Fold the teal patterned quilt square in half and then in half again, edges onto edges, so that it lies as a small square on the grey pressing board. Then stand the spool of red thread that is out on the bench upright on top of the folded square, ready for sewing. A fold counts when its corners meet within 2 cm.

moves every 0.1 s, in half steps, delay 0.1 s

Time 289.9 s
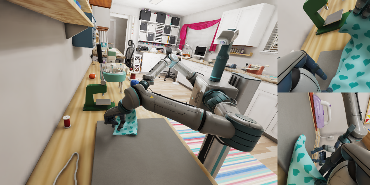C523 R495583407431566471515473405000t517531620i522545618m504541620r492528564l483531557e571528509 L482593370502600498584497446005t515470622i515435623m506464587r492468578l482468571e581553324

L495450440502526501500
L495466427502532501500
L495474421502536501500
L495476419502536501500
L494474423502536501500
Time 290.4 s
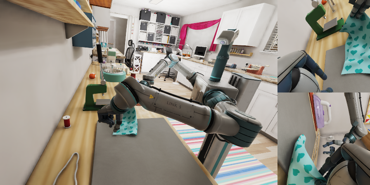C523 R495583407431566471515473405000t517531620i522545618m504541620r492528564l483531557e571528509 L481581350501600499564499423005t515470622i515435623m506464587r492468578l482468571e578550326

L495476427502534501500
L497480441500528500500
L498486458500518500500
L499492477500510500500
hold
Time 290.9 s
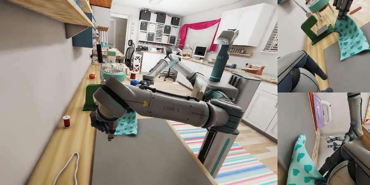C523 R495583407431566471514473405000t517531620i522545618m504541620r492528564l483531557e571528509 L480576336500600501546501411005t515470622i515435623m506464587r492468578l482468571e569546333

hold
hold
hold
hold
Re496508505
hold
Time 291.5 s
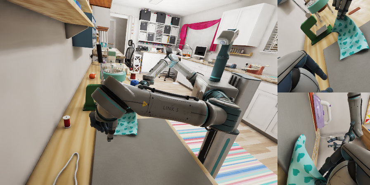C523 R495583406431566471515473405000t517531620i522545618m504541620r492528564l483531557e571529510 L480576336500600500546500411005t515470622i515435623m506464587r492468578l482468571e569546333

hold
hold
Re498508506
hold
hold
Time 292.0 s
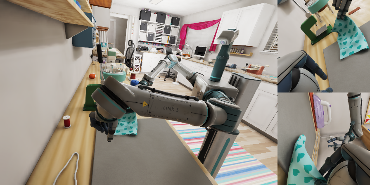C523 R495583406431566471515473405000t517531620i522545618m504541620r492528564l483531557e570529510 L480577336500600500546500411005t515470622i515435623m506464587r492468578l482468571e569546333

R500500500e499504504
Re496508505
hold
Re499506504
Re499508504
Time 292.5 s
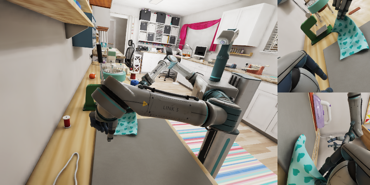C523 R495583406431566470515473405000t517531620i522544618m504541620r492528564l483531557e570531512 L480577336500600500546500411005t515470622i515435623m506464587r492468578l482468571e569546333

Re498508506
Re496510505
R499500502e496512507
Re495516509
R500494492506498506500e499496491
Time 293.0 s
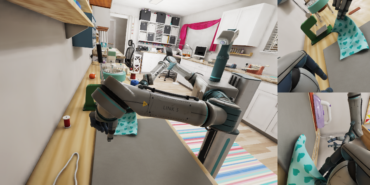C523 R495583406431566470515473405000t517531620i522544618m504541620r492528564l483531557e569533513 L480576336500600500546500411005t515470622i515435623m506464587r492468578l482468571e569546333

R505486478516496515500e505470470
R507480469521494519500e511454455
R509478465523492522500 L501500498
R507480464524492524500
R507484462526492525500
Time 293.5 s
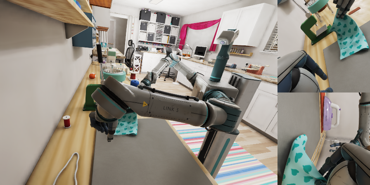C523 R496578400423559476523491403000t517531620i522544618m504541620r492528564l483531557e571526505 L480577336500600500546500411005t515470622i515435623m506464587r492468578l482468571e569546333

R508490461525488520500
R508496461526484516500
R505504464527484514500
R505508464527484514500
R508512461526482516500
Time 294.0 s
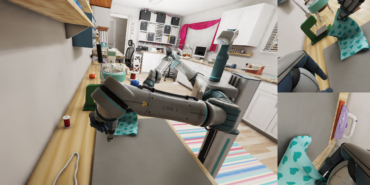C523 R498577389416550479535522409000t517531620i522544618m504541620r492528564l483531557e569526493 L480577336500600500546500411005t515470622i515435623m506464587r492468578l482468571e569546333

R507514462524482516500
R505520462526484512500e485530460
R505522457528486511500e486534450
R506524460527486508500
R506522466522488505500
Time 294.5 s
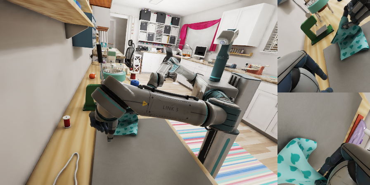C523 R499582379413545478544546422000t517531620i522544618m504541620r492528564l483531557e566532484 L480577336500600500546500411005t515470622i515435623m506464587r492468578l482468571e569546333

R504514480511494503500
R502504494504498501500
hold
R500500500
hold
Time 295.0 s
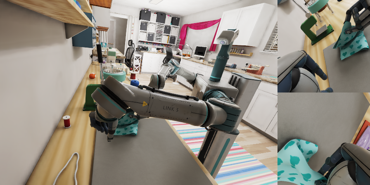C523 R500584376414545478546552428000t516531620i522544617m504541620r492528564l483531557e566535478 L480577336500600500546500411005t515470622i515435623m506464587r492468578l482468571e569546333

hold
hold
R499508491
R500518481
R503526478
R501528484
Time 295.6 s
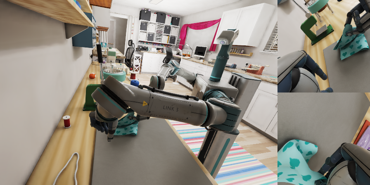C523 R500586373414546478546552428000t516531620i522544617m504541620r492528564l483531557e566537475 L480576336500600500546500411005t515470622i515435623m506464587r492468578l482468571e569546333

R503528490
R504526495
R503518497
hold
hold
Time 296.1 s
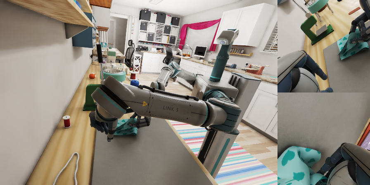C523 R501593371414545478546552428000t516531620i522544617m504541620r492528564l483531557e566539472 L480577336500600500546500411005t515470622i515435623m506464587r492468578l482468571e569546333

hold
R500484515498502508500
R498470527493504515500
R500462534491506516500e519442527
R502464536489508515500e526440525
